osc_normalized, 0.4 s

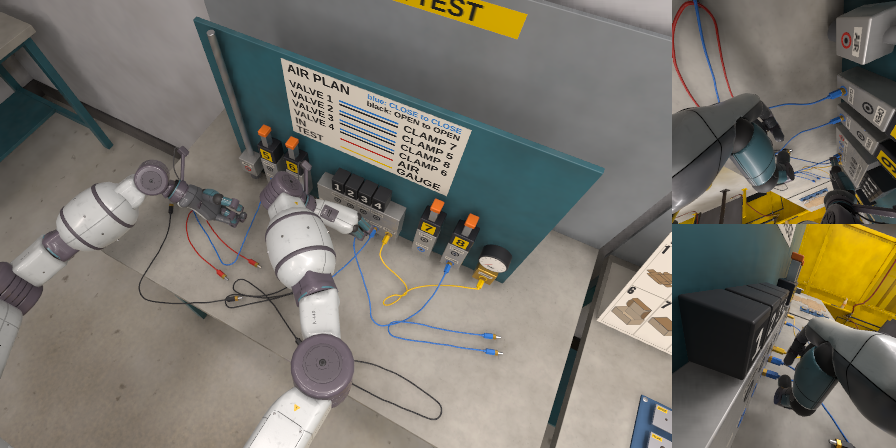R 952 -102 896, 27 -25 -93, -3 -97 25, 8, tips 24 38 133, 26 79 136, 9 54 92. L 834 181 931, 21 -98 -3, 0 -3 100, 9, tips 24 -37 133, 26 -79 135, 9 -54 93. Base. Camera 468 -347 1949, 40 25 -88, 49 -87 -3

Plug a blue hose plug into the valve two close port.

[-0.112, 0.018, 0.078, 0.000, 0.000, 0.000, 0.85, 0.000, 0.000, 0.000, 0.000, 0.000, 0.000, 0.000, 0.000, 0.000, 0.000, 0.000, 0.000, 0.000, 0.000, 0.000, 0.85, 0.000, 0.000, 0.000, 0.000, 0.000, 0.000, 0.000, 0.000, 0.000, 0.000, 0.000, 0.000]
